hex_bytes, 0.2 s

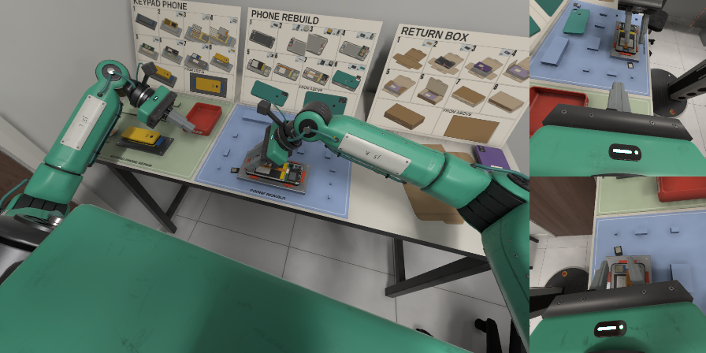R -37 473 393, -68 73 9, 13 0 99, 35. L -214 436 482, 79 57 -22, -27 0 -96, 0. Base. Camera 534, 0 81 58, 100 0 0

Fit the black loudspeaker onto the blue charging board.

8AE8159908537787CEAE8800800800800800800FED800800800
